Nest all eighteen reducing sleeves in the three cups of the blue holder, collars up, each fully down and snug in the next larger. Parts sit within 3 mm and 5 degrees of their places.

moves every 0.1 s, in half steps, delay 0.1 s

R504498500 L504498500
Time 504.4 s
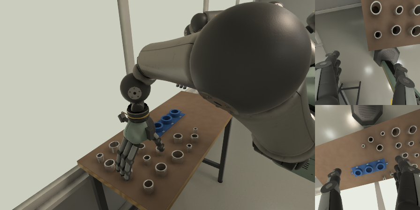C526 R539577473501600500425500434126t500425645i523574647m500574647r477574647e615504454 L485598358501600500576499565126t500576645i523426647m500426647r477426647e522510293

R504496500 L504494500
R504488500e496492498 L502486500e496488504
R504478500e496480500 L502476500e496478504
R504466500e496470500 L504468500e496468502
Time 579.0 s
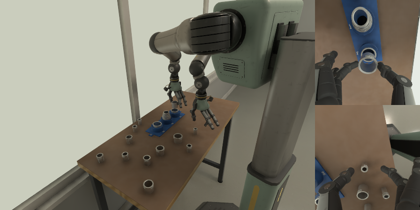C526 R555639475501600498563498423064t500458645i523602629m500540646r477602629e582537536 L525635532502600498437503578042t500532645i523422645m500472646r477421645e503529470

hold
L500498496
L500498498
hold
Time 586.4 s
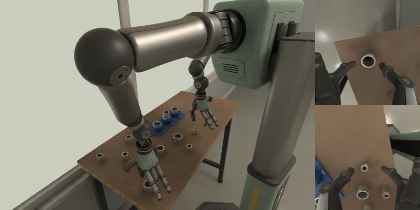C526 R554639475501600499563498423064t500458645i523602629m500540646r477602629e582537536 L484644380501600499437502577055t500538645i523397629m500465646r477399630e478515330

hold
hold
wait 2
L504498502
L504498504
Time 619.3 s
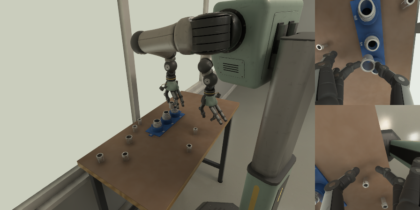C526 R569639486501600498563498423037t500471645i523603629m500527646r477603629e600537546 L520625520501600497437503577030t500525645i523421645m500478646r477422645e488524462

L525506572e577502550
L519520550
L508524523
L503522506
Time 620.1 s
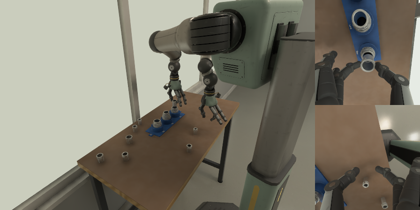C526 R569639486501600498563498423037t500471645i523603629m500527646r477603629e600537546 L525631532501600498437502578030t500525645i523421645m500478646r477422645e502527470

hold
hold
hold
L497498492
hold
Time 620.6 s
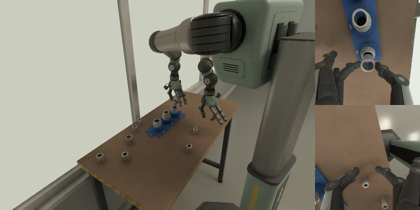C526 R569639486501600498563498423037t500471645i523603629m500527646r477603629e600537546 L525631532501600498437502578030t500525645i523421645m500478646r477422645e502527470

hold
hold
L500500496
L500504496
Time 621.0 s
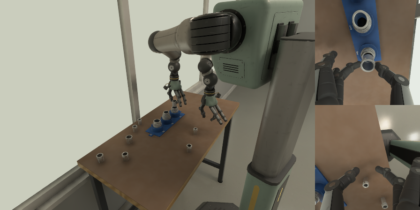C526 R569639486501600498563498423037t500471645i523603629m500527646r477603629e600537546 L524631532501600498437502578030t500525645i523421645m500478646r477422645e501527470

L500508496
L502508498
L502508498
L500510496
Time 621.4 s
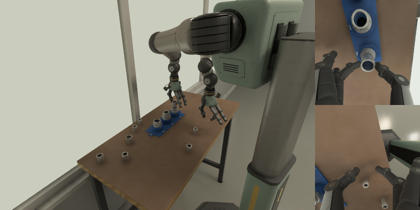C526 R569639486501600498563498423037t500471645i523603629m500527646r477603629e600537546 L525633532501600498437502577030t500525645i523421645m500478646r477422645e502528470

L500514496
L500516496
L500518496
L500516496
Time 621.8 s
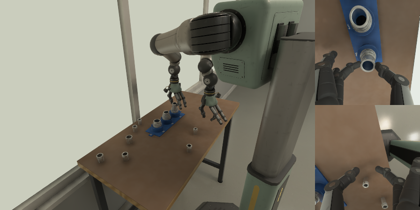C526 R569639486501600498563498423037t500471645i523603629m500527646r477603629e600537546 L524636532501600498437502578030t500526645i523421645m500478646r477422645e504531470

L500514496
L500510496
hold
hold
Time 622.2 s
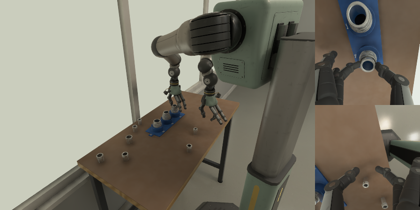C526 R569639486501600498563498423037t500471645i523603629m500527646r477603629e600537546 L524640532501600498437502577030t500526645i523421645m500478646r477422645e504533470

hold
L500500496t500495499m500507498
Lt500499500m500501500
Lt500501500m500499500
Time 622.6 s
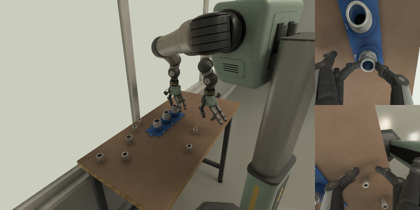C526 R569639486501600498563498423037t500471645i523603629m500527646r477603629e600537546 L524640532501600498437502577031t500526645i523421645m500477647r477422645e505533470

L502498498
Lt500501500m500499500
L502496496t500501500
L500486496t500505500i500498499m500495500r500498499
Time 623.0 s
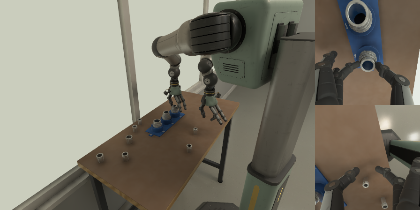C526 R569639486501600498563498423037t500471645i523603629m500527646r477603629e600537546 L525640532501600498437502577034t500527645i523421645m500476647r477422645e505533470

L498472496t500502500i500492496m500498500r500492496
L491460491t500505500i500489495m500496500r500489494
L482456482t500502500i500487492m500497500r500485491
L456466466i500487491r500485490
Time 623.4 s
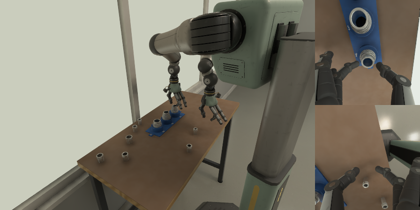C526 R569639486501600498563498423037t500471645i523603629m500527646r477603629e600537546 L523633531501600498437502578042t500531645i523411639m500472647r477412639e499528469

L435486452i500489492r500488491
L418502442i500491493r500493495
L413508438r500495497
L409510435i500498498r500497498
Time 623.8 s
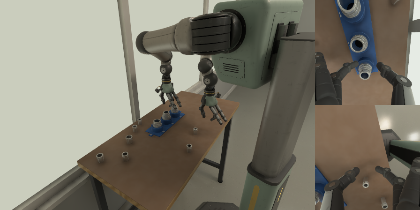C526 R569639486501600498563498423037t500471645i523603629m500527646r477603629e600537546 L506632520501600498437502577044t500532645i523400632m500470647r477399630e484526459

L411512435i500496497e440494444
L413512436e448490447
L415512436i500497498r500498498e452498443
L413512436r500498498e456500442
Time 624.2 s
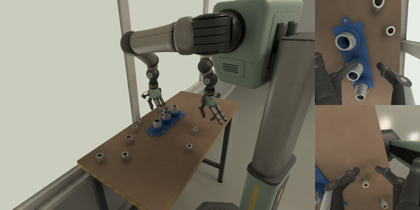C526 R569639486501600498563498423037t500471645i523603629m500527646r477603629e600537546 L486635506501600499437502578044t500532645i523397629m500470647r477399631e471524446

L413512436
L416510440
L418514440
L426520447r500497497
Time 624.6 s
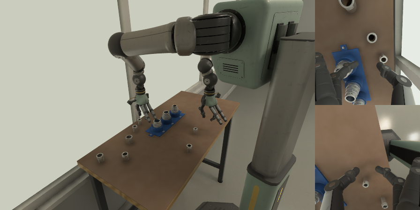C526 R569639486501600498563498423037t500471645i523603629m500527646r477603629e600537546 L467638494501600498437502578044t500532645i523398630m500470647r477399631e462524433

L446526459
L470526477
L491520491
L500510498
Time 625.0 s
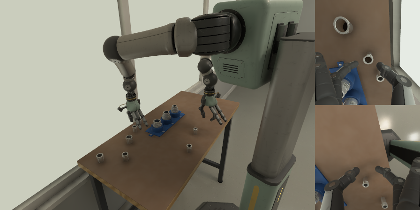C526 R569639486501600498563498423037t500471645i523603629m500527646r477603629e600537546 L459644488501600498437502577044t500532645i523398630m500470647r477399631e461527429

hold
L504500500
hold
hold
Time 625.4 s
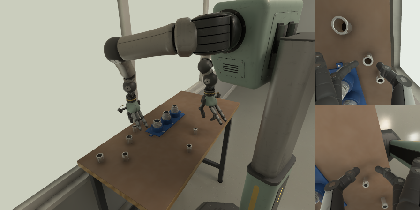C526 R569639486501600498563498423037t500471645i523603629m500527646r477603629e600537546 L459645488501600498437502577044t500532645i523398630m500470647r477399631e461527429

hold
hold
hold
L504496502
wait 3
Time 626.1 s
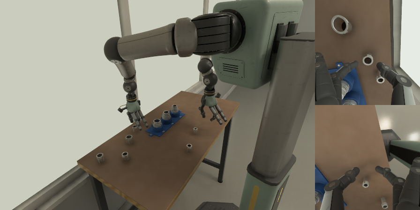C526 R569639486501600498563498423037t500471645i523603629m500527646r477603629e600537546 L459644488501600498437502577044t500532645i523398630m500470647r477399631e461527429

L502506498t500499500m500501500
L502514498t500498500m500502500r500498498
L502520498i500499499m500504499
L502520500t500494499i500501501m500509498r500501500
